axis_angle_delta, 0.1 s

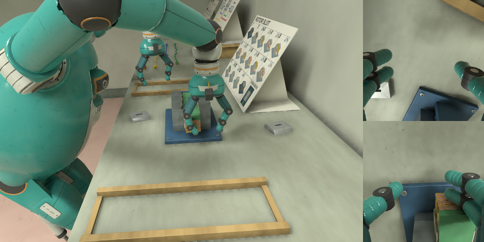R 456 -274 57, 0 0 -100, -99 10 0, 49, tips 0 -33 146, 12 32 147, -12 33 147. L 347 83 93, 0 0 -100, 97 24 0, 72, tips 0 46 145, 12 -44 147, -12 -44 147. Base. Camera 305 -941 401, 11 90 -43, 99 -15 -5

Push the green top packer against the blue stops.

right position: 0.0 0.0 0.1; rotation: 0.00 -0.23 -0.97 0.3; gripper: 4.9; thumb: 0.0 0.0 0.0; index: 0.0 0.1 0.0; middle: 0.0 -0.1 0.0
left position: 0.0 0.0 0.0; gripper: 7.3; thumb: 0.0 0.0 0.0; index: 0.0 0.0 0.0; middle: 0.0 0.0 0.0
base: 0.0 0.0 0.0
